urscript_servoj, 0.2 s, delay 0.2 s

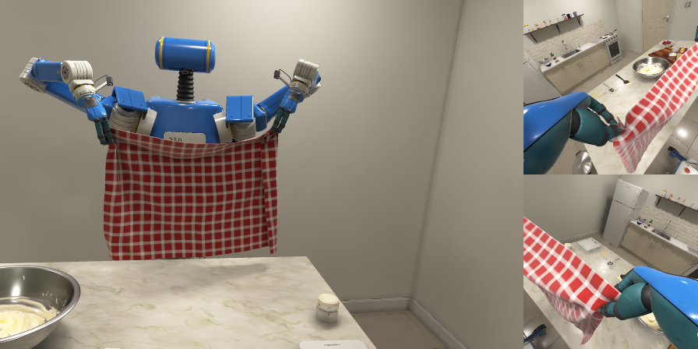R joints 68 121 -45 134 127 -58 30, 379 -249 423, -19 29 -94, 97 22 -13, 0, tips 15 43 125, 22 50 126, 2 48 124. L joints 51 130 -29 123 146 -64 13, 368 275 480, -24 -31 -92, -95 28 15, 0, tips 18 -48 122, 21 -61 124, 4 -46 125. Torso joints 763. Base. Camera 1777 -112 672, -94 24 -23, 22 97 8
servoj([1.1827, 2.1104, -0.7897, 2.3355, 2.2208, -1.0194, 0.5237]) # right
rq_move(255) # right
set_thumb([0.015, 0.043, 0.125]) # right
set_index([0.022, 0.050, 0.126]) # right
set_middle([0.002, 0.048, 0.124]) # right
servoj([0.8966, 2.2621, -0.5065, 2.1455, 2.5556, -1.1212, 0.2221]) # left
rq_move(255) # left
set_thumb([0.018, -0.048, 0.122]) # left
set_index([0.021, -0.061, 0.124]) # left
set_middle([0.004, -0.046, 0.125]) # left
set_torso([0.763])
set_base([0.000, 0.000, 0.0000])

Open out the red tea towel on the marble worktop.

servoj([1.2847, 2.1883, -0.8062, 2.3145, 2.3629, -1.1502, 0.4110]) # right
set_thumb([0.020, 0.078, 0.106]) # right
set_index([0.018, 0.025, 0.112]) # right
set_middle([0.005, 0.038, 0.119]) # right
servoj([1.0742, 2.3216, -0.7037, 2.2498, 2.5090, -1.1145, 0.1852]) # left
set_thumb([0.020, -0.075, 0.106]) # left
set_index([0.020, -0.044, 0.117]) # left
set_middle([0.005, -0.035, 0.118]) # left
set_base([0.000, 0.000, 0.0005])
